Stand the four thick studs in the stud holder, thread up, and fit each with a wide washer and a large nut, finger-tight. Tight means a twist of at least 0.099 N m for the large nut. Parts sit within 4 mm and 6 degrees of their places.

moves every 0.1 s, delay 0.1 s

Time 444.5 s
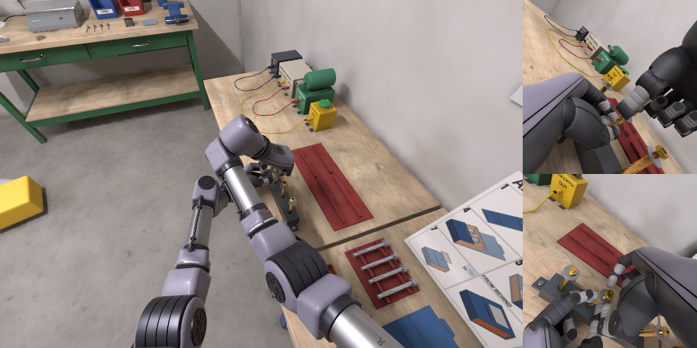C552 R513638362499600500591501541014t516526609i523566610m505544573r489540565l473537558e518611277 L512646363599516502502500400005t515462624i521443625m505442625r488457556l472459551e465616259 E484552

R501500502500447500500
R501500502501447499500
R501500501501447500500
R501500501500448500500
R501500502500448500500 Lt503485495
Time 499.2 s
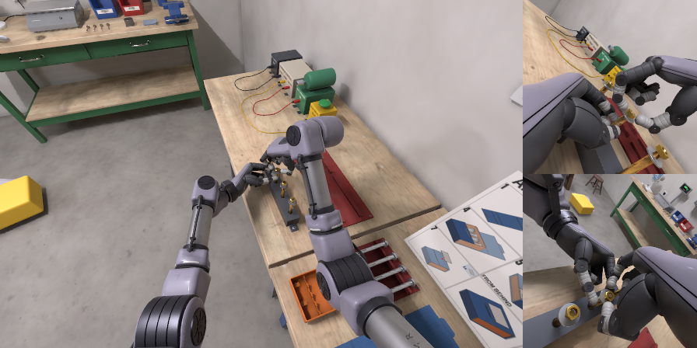C552 R514639364501600500411501546010t516529608i522565609m505543574r489540566l473538559e545623282 L512646363599516503503500400004t515462624i521443625m505443625r488457556l472459551e465616260 E484552

R500499500499465501500
hold
hold
R501501499500500500500
hold
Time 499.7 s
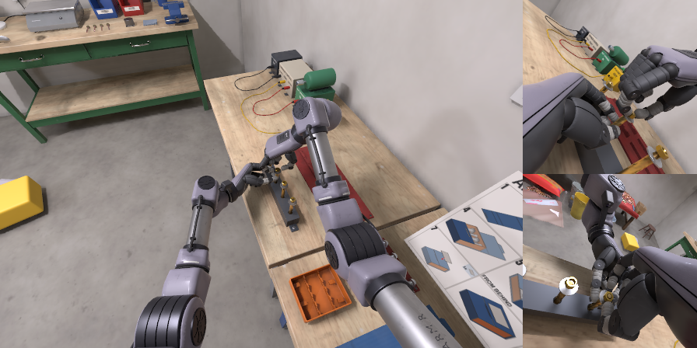C552 R514639364500600500400500498010t516529608i522565609m505543574r489540566l473538559e547611291 L512646363599516502502500400004t515462624i521443625m505443625r488457556l472459551e465616259 E484552

hold
Rt500503500i500496500
Rt500504500
Ri500495500
Rt500503500i500495500
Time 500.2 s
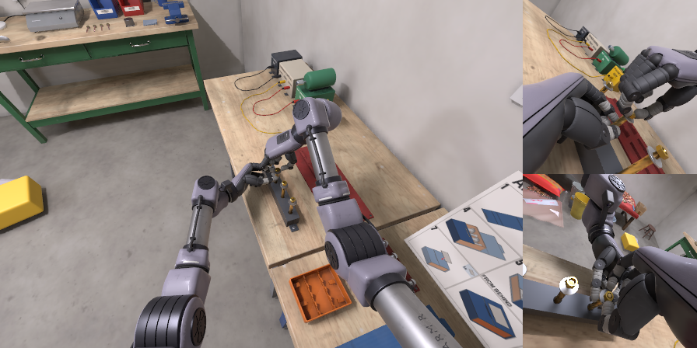C552 R514639364500600500400500498007t516531608i522562609m505543574r489540566l473538559e547611291 L512646363599516502502500400004t515462624i521443625m505443625r488457556l472459551e465616260 E484552

Ri500495500
Rt500502500i500495500
Rt500498500i500499500 Lt501487496m500503499
Rt500502499i500497498m500500499r500500499
Rt501505497i500494496m500500497r500500497l500500497
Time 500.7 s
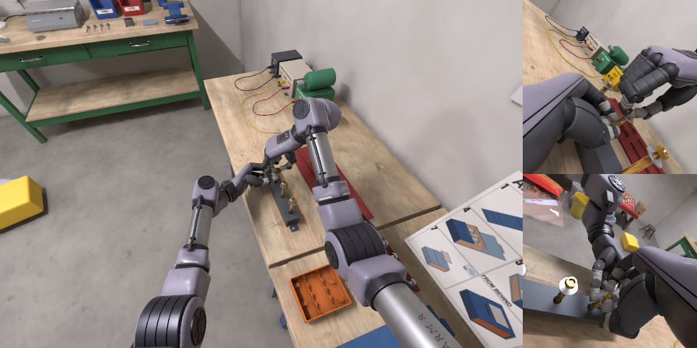C552 R514639364500600500400500498003t516532608i522557610m505543574r489540566l473538559e547611291 L512646363599516502502500400004t515462624i521443625m505443625r488457556l472459551e465616260 E484552

Rt501508496i500493495
R501500499500515500500t501507497m500500497r500500497
R502500499499535499500t501507498i500491496m500500497r500500497l500500498
R502501498499546500500m500500497l500500498
R502501497500550500500m500500497r500500497l500500498
R502501497500550500500t501507497i499491495m500500497r500501497l500501498
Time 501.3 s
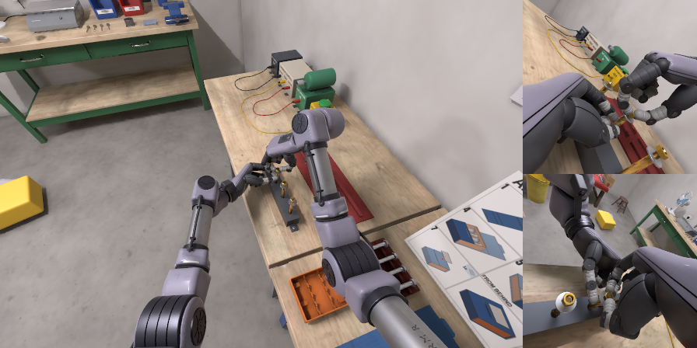C552 R515639364500600499409500541001t515534608i522557610m505544569r489540561l473538555e546622284 L512646363599516502502500400004t515461624i521443625m505442625r488457556l472459551e465616260 E484552

R502501497500550500500
R502502497500549499500m500500497r500501498l500501498
R501502497500549498500
R501502496500550499500m500501497r500501498l500501498
R500502496500549499500
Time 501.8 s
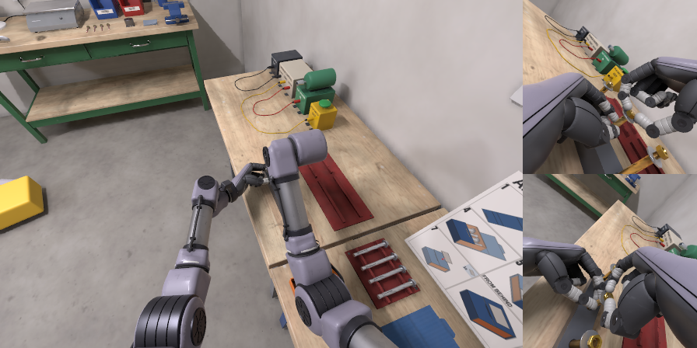C552 R515639363499600500480500598001t515535608i522557610m505544565r488541558l473539552e531629270 L512646363599516502502500400004t515461624i521443625m505442625r488457556l472459551e465616259 E484552

R500501496499550498500
R500501496499550498500
R499501497500550499500
R499502497500550499500
R498502497499550499500
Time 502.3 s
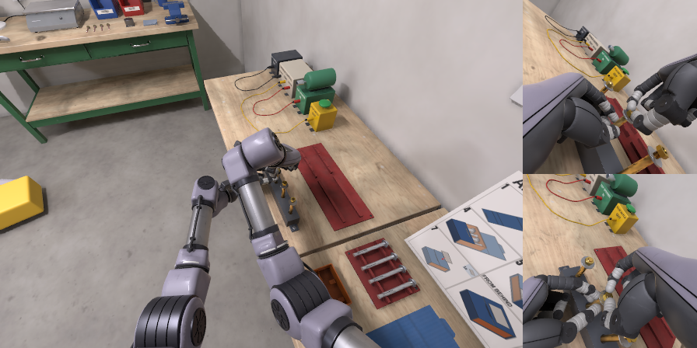C552 R515639362499600500567501575001t515535607i522558610m505545563r488542556l472540551e520621271 L512646363599516502502500400004t514462624i521444625m505443625r488457556l472459551e465616259 E484552

R498502498499548500500
R499501498499534499500
R500501498499514499500
Lt503487495
hold
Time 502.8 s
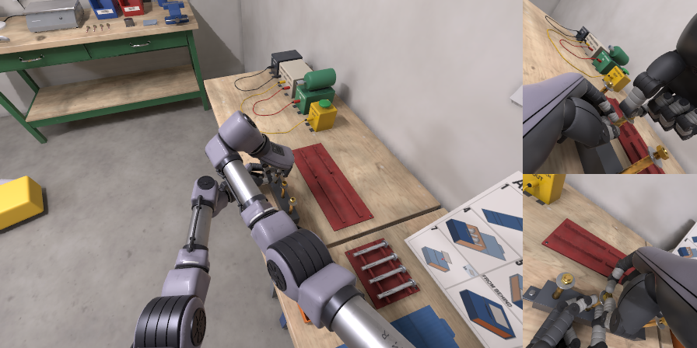C552 R514639362500600501599500515001t515535607i522557610m505545563r488542556l472540551e518603282 L512646363599516502502500400004t514462624i521444625m505443625r488457556l472459551e465616259 E484552

Rt501505499r500501500
Rt501502500i500496498
R499501498t500499500i500501500r500499500
Rr500499500
Ri500501500
Rt500498500i500501500
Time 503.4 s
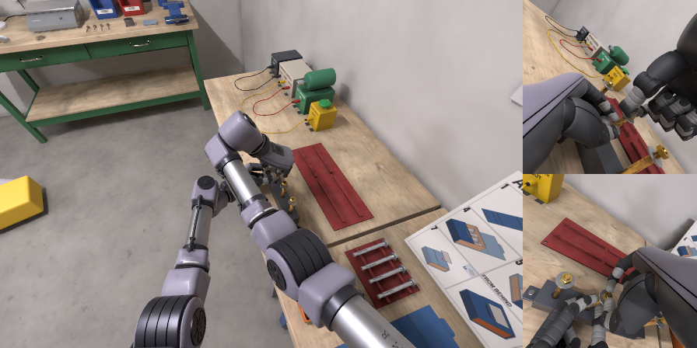C552 R514639362500600500599500515002t516535607i522559611m505545563r488542556l472540551e518603282 L512646363599516502502500400004t515462624i521444625m505443625r488457556l472459551e465616259 E484552

Rt500497500i500501500
Rt500495500i501505499m500500502r500500502l500499501
Rt500496501i501506499m500499506r500499505l500499504
Ri501505499r500499505l501498505
Ri500501500m500500506r500499506l500498505
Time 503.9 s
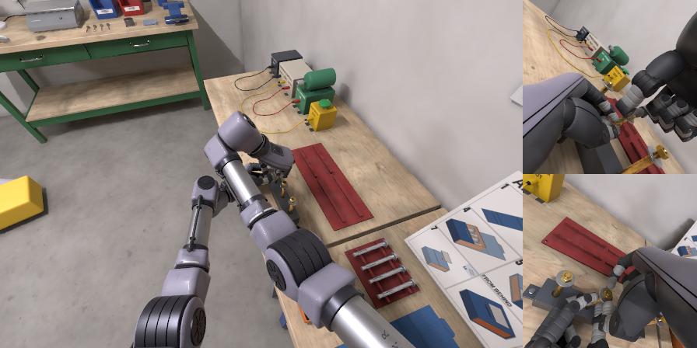C552 R514639362500600500599500515010t516530608i523565610m505544567r488541559l473539553e518602282 L512646363599516502502500400003t515461624i521443625m505443625r488457556l472459551e465616260 E484552

R501501501500485500500i500499500m500500506r500499505l500499504
R502501501500465500500i500498500l500500503
R503501499500453500500r500500502
R503500499500450500500m500500501r500500501
R503500501501450500500l500500501
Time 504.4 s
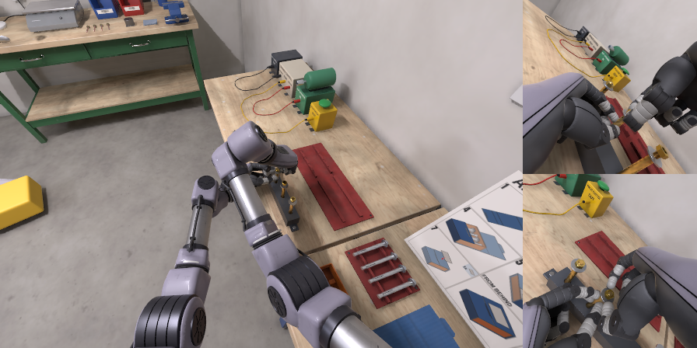C552 R514639362499600499577501563010t515529608i522564610m505544574r489540565l473538559e518616274 L512646363599516502502500400003t515461624i521443625m505443625r488457556l472459551e465616260 E484552

R503500501501449500500
R502500501501450499500
R501500501500450500500
R501500502500450500500
R501500502500450500500
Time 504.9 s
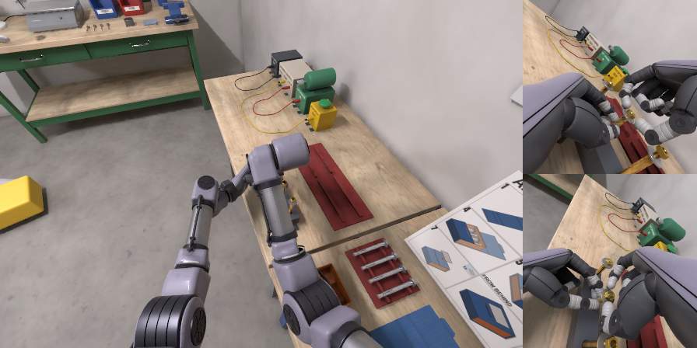C552 R515639363500600500493500600010t516529608i522564610m505543574r489540566l473538560e526628268 L512646363599516502502500400003t515461624i521443625m505443625r488457556l472459551e465616260 E484552

R500500502499450501500
R499500502499449501500
R499500502499449501500
R499500501499450501500
R499500501499449501500
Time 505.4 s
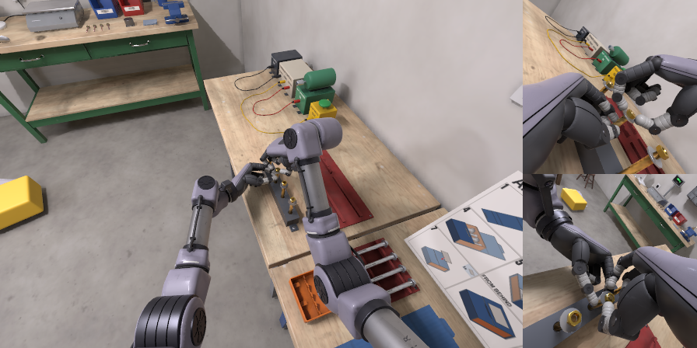C552 R514639364501600500415501552010t516529608i522564610m505543574r489540566l473538560e542626279 L512646363599516503503500400003t515461624i521443625m505443625r488457556l472459551e465616260 E484552

R499500500499451501500
R500499500499465501500
R501499499499486501500
R501500498
hold
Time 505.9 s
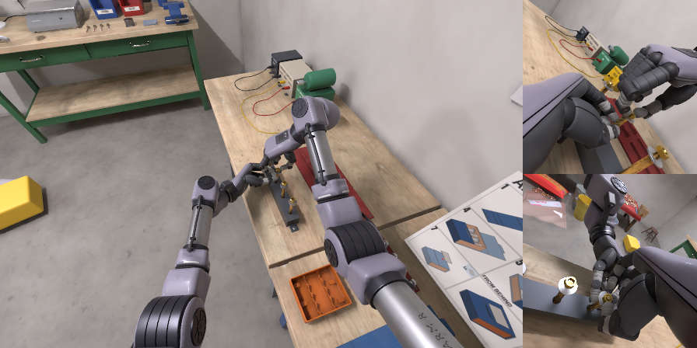C552 R514639364500600500400500494010t516529608i522564610m505543574r489540566l473538560e546610291 L512646363599516502503500400003t515461624i521443625m505443625r488457556l472459551e465616259 E484552

Ri500499500
Rt500504500i500496500
Ri500495500
Rt500504500i500495500 L502500500
Rt500498500i500495500
Ri499495500
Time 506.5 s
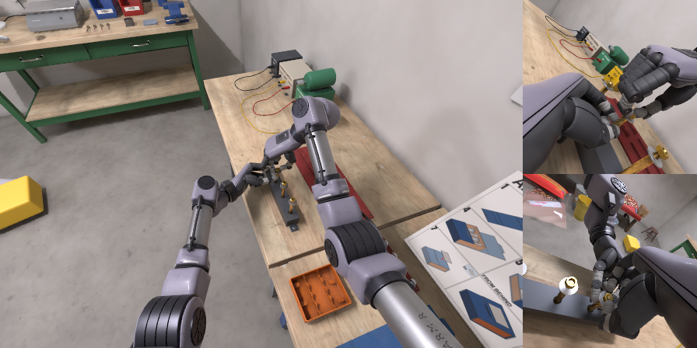C552 R514639364500600500400500495005t515532609i522559610m505543574r489540566l473538560e547610292 L512646363599516502502500400003t515461624i521443625m505443625r488457556l472459551e465615260 E484552

Ri499495500
Ri499495500
Rt500502499i500499499 L502500499
R502500500500515499500t501506498i500496497m500500499r500500499l500500499
R503501500500536499500t501509497i500494495m500500497r500500497l500500497
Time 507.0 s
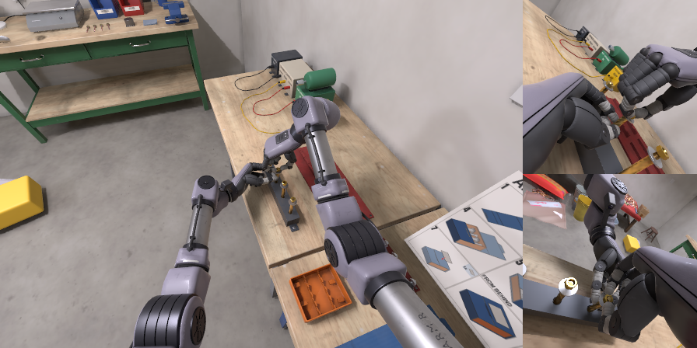C552 R514639364500600500400500495005t515529608i521554610m505543574r489540566l473538560e547610291 L512646363599516502502500400003t515461624i521443625m505443625r488457556l472459551e465615260 E484552

R503501498500547500500t501509497i499492495 Lt503486495i499512495m500505499
R503501498500550500500t501509497i499490494m500500497r500500497 L503500499
R503501498500550500500t502510497i499489493m500500497r500500497l500500498
R503501497500551500500m500500497l500500498
R503502497500550499500m500500497r500500497l500500498
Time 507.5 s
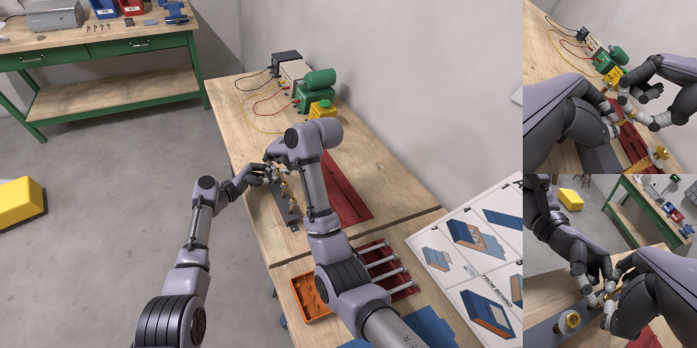C552 R515639364500600500429500570002t514532608i522555610m505544570r489540562l473538556e541627278 L512646363599516502502500400003t515461624i521444625m505444625r488457556l472459551e465616260 E484552

R503502497500550499500m500500497r500501497l500500498 L504500499
R502502496500550499500
R502502496500551499500m500500497r500501498l500501498
R501502495499551498500
R501502495499550498500
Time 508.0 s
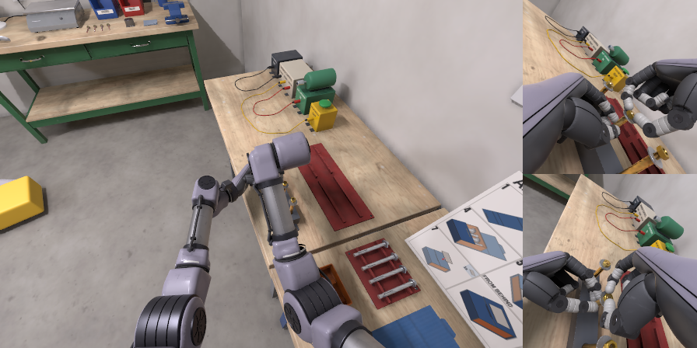C552 R515639363498600500515500599001t515534608i522556611m505544566r488541558l473538553e525628268 L512646363599516502502500400003t515461624i521444625m505444625r488457556l472459551e465616259 E484552

R500502496500551499500t501507497m500501498r500501499l500501498
R500502496500551499500
R499502496499549499500
R498502496499549499500
R499502496499535499500
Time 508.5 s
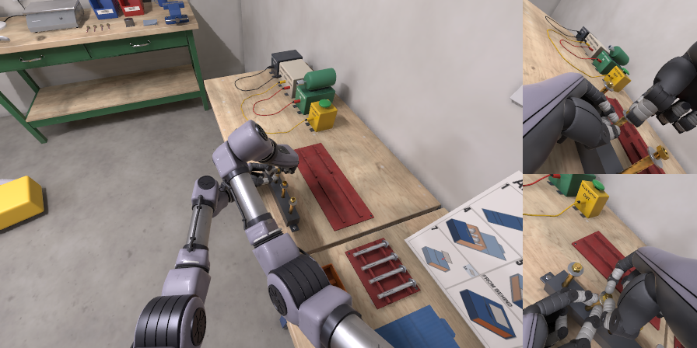C552 R515639362499600500589501545001t516534608i522556611m505545563r488542556l472539551e519613277 L512646363599516502502500400003t515462624i521444624m505444625r488457556l472459551e465616259 E484552

R500502497499514500500
R500502497499503500500 Lt502484494i499510496
hold
Rt501506497i499488492r500501499l500501500
Rt500503499i499494497
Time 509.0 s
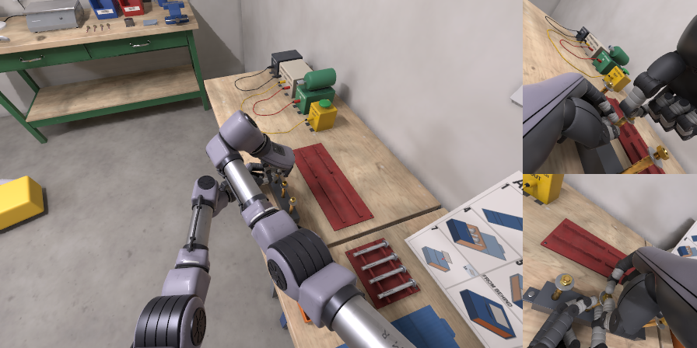C552 R515639362500600501599500515001t516534608i522556611m505545563r488542556l472540551e518603282 L512646363599516502502500400003t515462624i521445624m505444625r488457556l472459551e465616260 E484552

Rt500499500i500500501r500499500l500499500
Ri500501500r500499501l500499500
Ri500501500
Rt500498500i500501499
Rt500497500i500502499
Rt500494500i501506499m500500502r500500501l500500501
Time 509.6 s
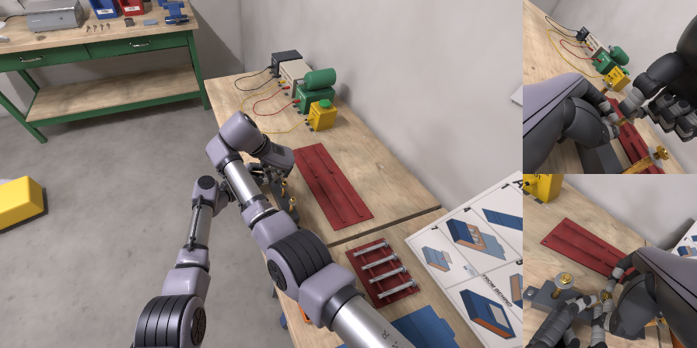C552 R515639362500600500599500515004t516533608i522559611m505545563r488542557l472539551e518603282 L512646363599516502503500400003t515461624i521444625m505444625r488457556l472459551e465616260 E484552

Ri501507499m500499506r500499505l500499504
Rt500498501i501506499r500499505
Ri500502500m500500506r500499506l500499505
R501500500500485500500i500499500m500500506r500499505l500499505
R502500501500465500500i500498500m500500505
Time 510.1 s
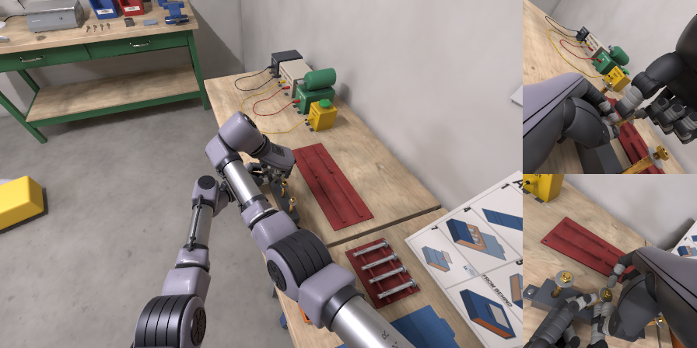C552 R514639362500600500598500518012t516528608i523566610m505544570r489540563l473538556e518603282 L512646363599516503503500400002t515461624i521444625m505444625r488457556l472459551e465616260 E484552

R503501500500453500500
R503500500501450500500r500500501l500500501
R503500501501450500500m500500501 Lt503486495m500505497
R503500501500450499500
R502500502500451499500
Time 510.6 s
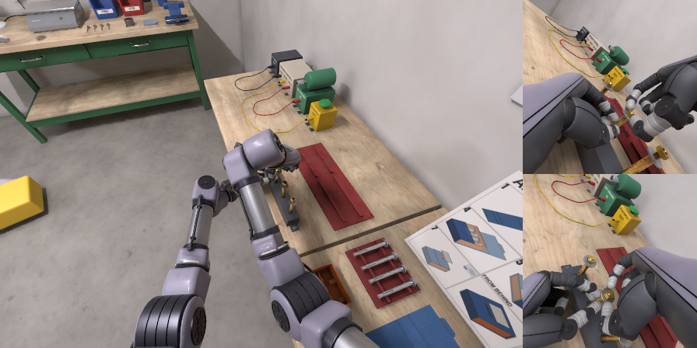C552 R515639362499600499549501587010t516529608i522564610m505544574r489540566l473537559e520623270 L512646363599516503503500400002t515461624i521444625m505443625r488457556l472459551e465616260 E484552

R501500501500450500500
R502500501500450501500
R502500502500451501500
R501500502500450500500
R500500502500450501500
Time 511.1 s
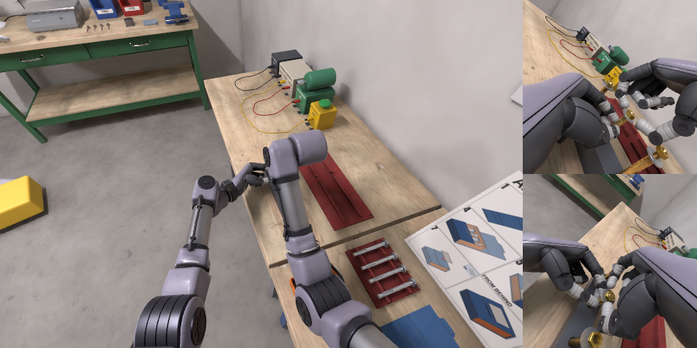C552 R515639363501600500458500591010t516529608i522564610m505544574r489540566l473537559e533630271 L512646363599516503503500400002t515461624i521444625m505444625r488457556l472459551e465616260 E484552

R500500501499450501500
R500499501499449501500
R500499501499451501500
R500500501499451500500
R501499500499466501500
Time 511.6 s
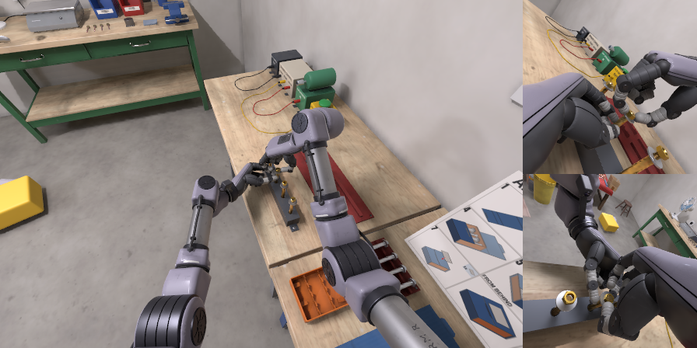C552 R514639364501600501402500519010t516529608i522564610m505544574r489540566l473537559e546619286 L512646363599516503503500400002t515461624i521444625m505444625r488457556l472459551e465616260 E484552

R501499499499485501500
hold
hold
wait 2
R502500500
hold
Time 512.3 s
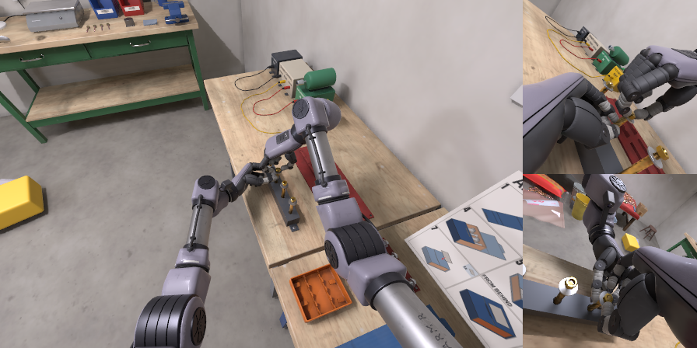C552 R514639364500600500400500497010t516529608i522564610m505544574r489540566l473537559e547611291 L512646363599516503503500400002t515461624i521444625m505444624r488457556l472459551e465616260 E484552

R502500500
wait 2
Ri500499500
Rt500504500i500496500
Ri500495500 Lm500504499
Rt500504500i500495500
Rt500503500i500495500
Rt500498500i500495500
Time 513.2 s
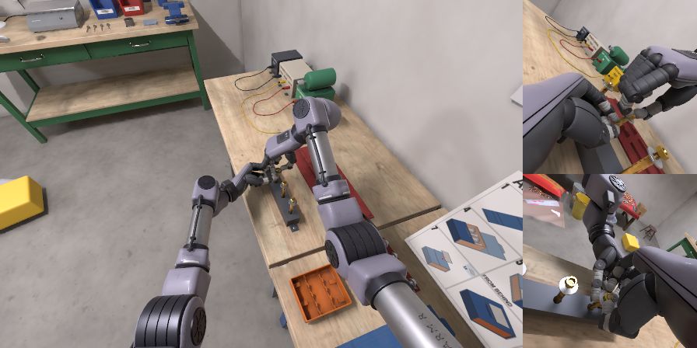C552 R514639364500600500400500497005t516532609i522560610m505544574r489540566l473537559e547610291 L512646363599516503503500400002t515461624i521444625m505444625r488457556l472459551e465616260 E484552

Ri500495500
Rt500500499i500499499
Rt501510496i499492495m500500498r500500498l500500499
Rt502515493i499488491m500500497r500500497l500500497 Lt502492498i500507498m500502499
Rt501509496i499492495m500500497 Lt501495498i500505498m500501499r500501501l500501501
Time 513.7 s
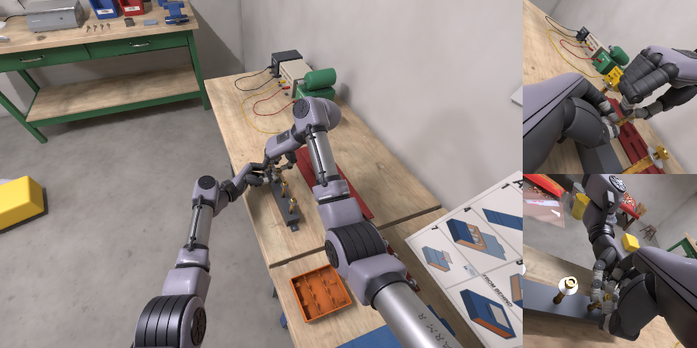C552 R514639364500600500400500497003t516532608i522556609m505544574r489540565l473537559e547610291 L512646363599516503503500400002t515461624i521444625m505444625r488457556l472459551e465616260 E484552

R502500500500506500500t501510496i499490494m500500497r500500497
R503500500500513500500t501511496m500500497r500500497l500500498 Lt501495498r500501503l500501502
R503500499500517500500i499489494m500500497l500500498
R503501499500518500500t502512495i499487492m500500497r500500497l500500498
R502501499500519500500t503514493i499485490m500500497l500501498
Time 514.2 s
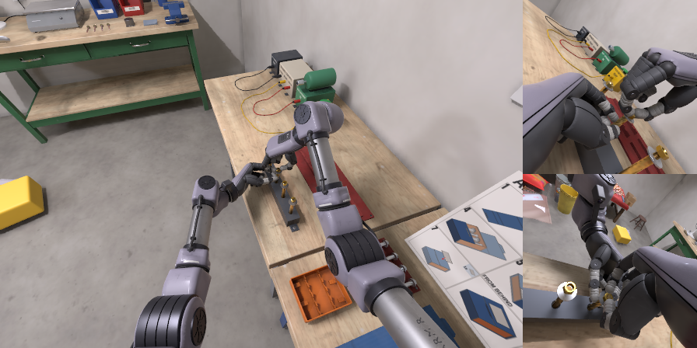C552 R514639364500600500401500513002t515533608i522556610m505544569r489540561l473537555e548615288 L512646363599516502503500400004t515461623i521443625m505443625r488458559l472461553e465616260 E484552

R502501499500518499500t504516492i499483488m500500497r500501497l500501498 Ll500501501
R502501499500518499500t504518490i499481486m500500497l500501498
R503501500500519500500t504520489i498480485m500500497l500501498
R503501499500519500500m500501498r500501499
R503501499500518500500m500501498l500501499
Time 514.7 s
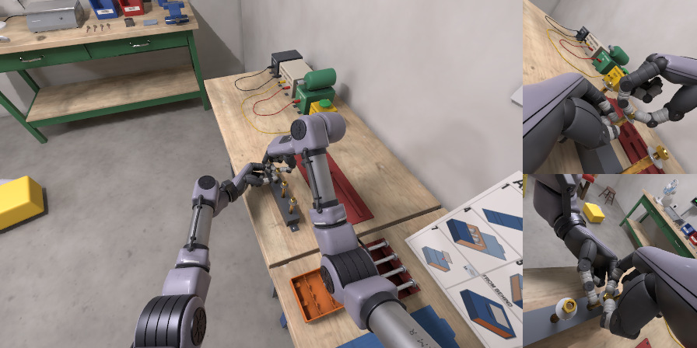C552 R515639364500600500412500547001t515534608i522556610m505544564r488541557l473539552e546623282 L512646363599516502502500400004t515461623i521443625m505443625r488458559l473461554e465616260 E484552

R503501499500518500500r500501499l500501499
R503501499500518499500
R502501499499518499500
R503501498499518499500
R503502498500513500500
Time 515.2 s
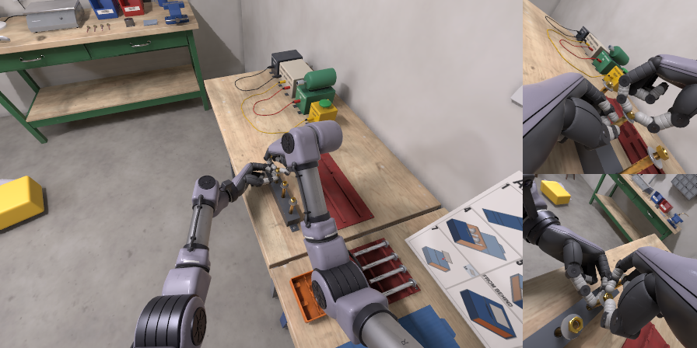C552 R515639364500600500433500574002t514534608i522557610m505545562r488542556l472540551e541628277 L512646363599516502502500400004t515461623i521443625m505443625r488458559l473462554e465616260 E484552

hold
R503502499500501499500
hold
hold
hold
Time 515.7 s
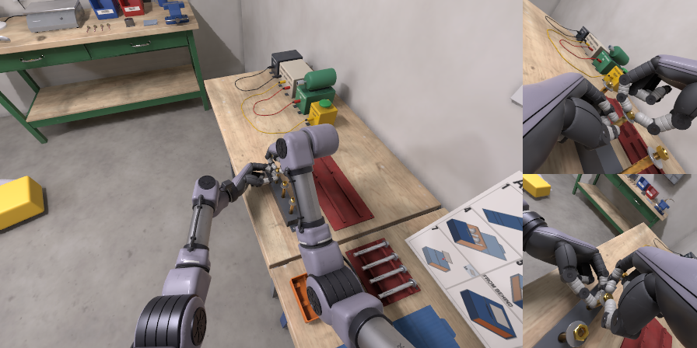C552 R515639364500600500442500581002t514534608i522557610m505545562r488542556l472540551e539629275 L512646363599516502502500400004t515461623i521443625m505443625r488458559l473462554e465616260 E484552

hold
R503502498500504500500t506520489i498479484r500501500
R503502498500509500500
R503502498500512499500
R503502498499513499500
R503502498499513499500
